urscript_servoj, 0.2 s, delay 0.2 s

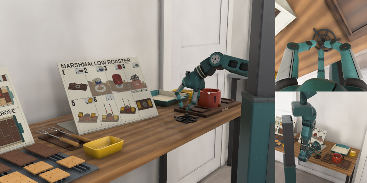R joints -49 -21 121 20 -48 151, 251 247 62, 15 22 -96, -32 -91 -26, 25, tips 0 -25 151, 16 9 151, -16 9 150. Torso joints 811. Base. Camera -1130 470 408, 98 -1 -20, -1 -100 0
servoj([-0.8592, -0.3689, 2.1159, 0.3417, -0.8369, 2.6403])
rq_move(212)
set_thumb([0.000, -0.025, 0.151])
set_index([0.016, 0.009, 0.151])
set_middle([-0.016, 0.009, 0.150])
set_torso([0.811])
set_base([0.000, 0.000, 0.0000])

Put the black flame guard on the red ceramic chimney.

servoj([-0.8583, -0.3692, 2.0969, 0.3489, -0.8189, 2.6307])
rq_move(195)
set_thumb([0.000, -0.025, 0.153])
set_index([0.022, 0.012, 0.152])
set_middle([-0.022, 0.012, 0.152])
set_base([0.000, 0.000, -0.0004])
